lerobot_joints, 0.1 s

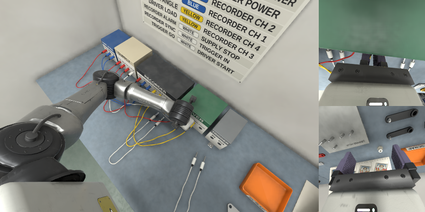R joints 8 84 -23 122 76 -81 35, 355 -446 957, 0 0 -100, 0 100 0, 94. L joints 45 42 -69 118 -135 92 73, 439 170 879, 21 2 -98, 9 -100 0, 12. Torso joints 380. Base. Head 50 62. Camera 201 49 1510, 30 36 -88, 77 -64 0
{"right_j1.pos": 8.1, "right_j2.pos": 83.5, "right_j3.pos": -23.1, "right_j4.pos": 122.3, "right_j5.pos": 76.4, "right_j6.pos": -81.0, "right_j7.pos": 35.0, "right_grip.pos": 100, "left_j1.pos": 45.3, "left_j2.pos": 41.6, "left_j3.pos": -68.9, "left_j4.pos": 118.2, "left_j5.pos": -135.2, "left_j6.pos": 91.7, "left_j7.pos": 73.4, "left_grip.pos": 13, "t1.pos": 380.2, "forward.pos": 0.0, "left.pos": 0.0, "turn_left.pos": 0.0, "pan.pos": 49.9, "tilt.pos": 61.9}

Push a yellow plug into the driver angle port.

{"right_j1.pos": 8.2, "right_j2.pos": 83.3, "right_j3.pos": -23.1, "right_j4.pos": 122.3, "right_j5.pos": 76.3, "right_j6.pos": -81.2, "right_j7.pos": 35.1, "right_grip.pos": 100, "left_j1.pos": 45.9, "left_j2.pos": 41.5, "left_j3.pos": -69.2, "left_j4.pos": 117.3, "left_j5.pos": -134.8, "left_j6.pos": 91.3, "left_j7.pos": 73.1, "left_grip.pos": 0, "t1.pos": 380.5, "forward.pos": 0.0, "left.pos": -0.1, "turn_left.pos": 0.0, "pan.pos": 49.9, "tilt.pos": 61.9}
